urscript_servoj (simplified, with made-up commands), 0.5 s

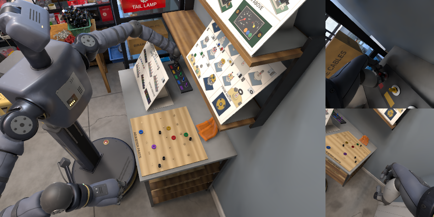R joints 36 78 -19 123 92 -73 -1, 441 -300 352, 0 0 -100, 76 64 0, 11, tips 17 28 107, 17 66 108, 6 43 74, -10 40 66, -21 39 60. L joints 58 71 -96 55 60 -64 111, 384 740 55, -4 1 -100, 32 -95 -2, 6, tips 15 -37 124, 24 -58 125, 6 -58 125, -10 -43 56, -22 -42 51. Torso joints 791. Base. Camera 662 -400 1082, -19 55 -81, 95 31 -1
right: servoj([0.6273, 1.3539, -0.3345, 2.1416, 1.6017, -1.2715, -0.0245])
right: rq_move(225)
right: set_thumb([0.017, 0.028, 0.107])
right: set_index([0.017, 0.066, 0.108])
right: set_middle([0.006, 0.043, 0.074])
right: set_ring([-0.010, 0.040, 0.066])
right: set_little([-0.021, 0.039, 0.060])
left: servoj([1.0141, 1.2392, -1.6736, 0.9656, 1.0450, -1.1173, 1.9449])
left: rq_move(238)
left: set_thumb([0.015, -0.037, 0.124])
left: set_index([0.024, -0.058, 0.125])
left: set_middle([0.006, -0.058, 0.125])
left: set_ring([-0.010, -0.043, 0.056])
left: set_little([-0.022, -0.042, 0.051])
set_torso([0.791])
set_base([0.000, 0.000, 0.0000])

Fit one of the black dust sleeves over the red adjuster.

right: rq_move(224)
right: set_middle([0.006, 0.043, 0.073])
right: set_little([-0.021, 0.039, 0.059])
left: rq_move(211)
left: set_thumb([0.015, -0.031, 0.125])
left: set_index([0.024, -0.065, 0.125])
left: set_middle([0.006, -0.063, 0.125])
set_base([0.000, 0.000, 0.0004])
